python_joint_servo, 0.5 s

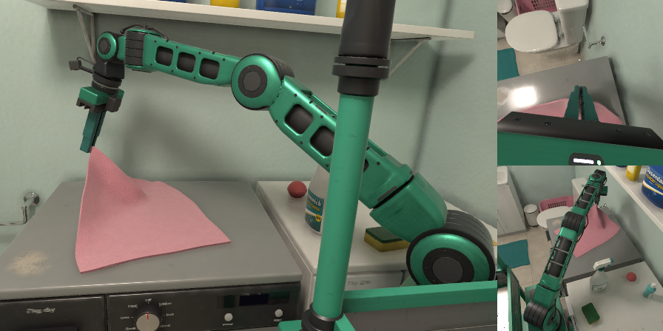R joints -47 51 7 37 0 72 -18, 806 623 1006, 13 31 -94, 93 -38 0, 6. Camera -219 408 1266, 94 -21 -28, -20 -98 7
arm.servo_j([-0.828, 0.898, 0.117, 0.653, 0.005, 1.256, -0.307])
arm.gripper.move(0.006)

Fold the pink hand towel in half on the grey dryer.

arm.servo_j([-0.832, 0.785, 0.117, 0.819, 0.056, 1.157, -0.253])
arm.gripper.move(0.007)
